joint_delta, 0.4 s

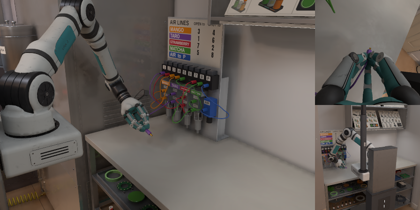R joints -38 48 98 -47 66 -99, 541 161 102, 19 -71 -68, -95 5 -31, 5, tips 0 -11 148, 10 -4 147, 4 7 147, -6 10 147, -9 -3 147. Torso joints 764. Base. Camera -81 -814 594, 55 77 -32, 81 -58 0

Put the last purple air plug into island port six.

R473427603355466491495t500503499i493502496m498496497r503494497l509503494 B500500500
